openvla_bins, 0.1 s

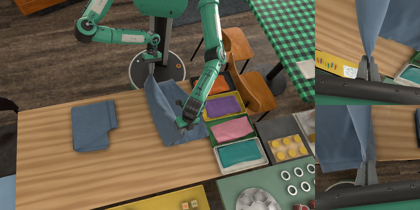R -39 -211 1347, -5 84 55, -91 19 -37, 3. L 132 139 1125, -14 63 77, 92 -20 33, 4. Base. Camera 1293, 3 -41 -91

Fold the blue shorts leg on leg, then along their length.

133 128 131 126 123 130 2 136 128 133 127 123 130 9 128 128 128
